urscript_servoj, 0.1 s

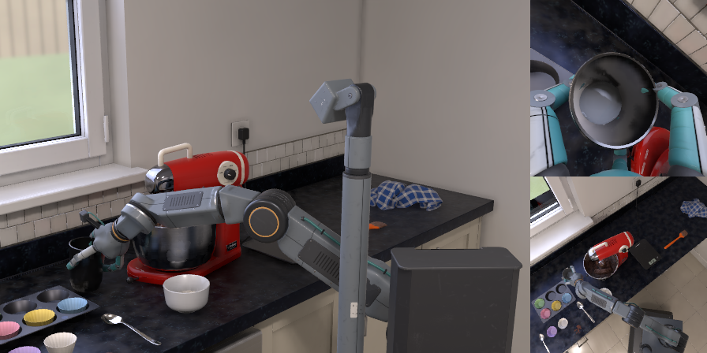R joints -70 51 51 -38 37 117, 398 760 83, 48 61 -63, 78 -62 0, 82, tips 0 -61 146, 35 25 145, -36 26 146. Torso joints 402. Camera -1340 380 773, 96 -3 -26, -3 -100 1
servoj([-1.2267, 0.8957, 0.8841, -0.6592, 0.6416, 2.0437])
rq_move(107)
set_thumb([0.000, -0.061, 0.146])
set_index([0.035, 0.025, 0.145])
set_middle([-0.036, 0.026, 0.146])
set_torso([0.402])

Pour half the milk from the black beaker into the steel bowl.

servoj([-1.2404, 0.8068, 0.9257, -0.6571, 0.6944, 2.0122])
rq_move(133)
set_thumb([0.000, -0.031, 0.143])
set_index([0.008, 0.001, 0.133])
set_middle([-0.010, 0.002, 0.135])
